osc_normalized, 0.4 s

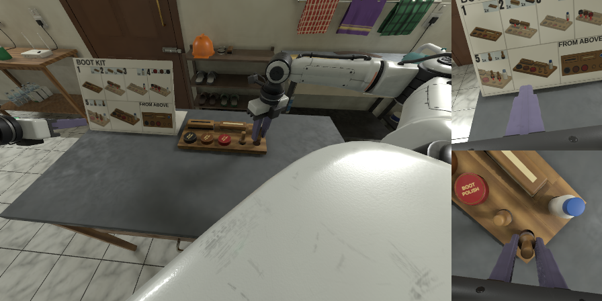R 384 -435 865, 8 -1 -100, -19 -98 0, 29. L 769 65 954, 59 -60 -54, -71 -70 0, 0. Base. Head -40 49. Camera 130 -50 1278, 51 -42 -75, -64 -77 0

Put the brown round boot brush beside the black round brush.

[-0.001, -0.001, -0.036, 0.000, 0.000, 0.000, 0.62, 0.000, 0.000, 0.000, 0.000, 0.000, 0.000, 1.00, 0.000, 0.000, 0.000, 0.000, 0.000]
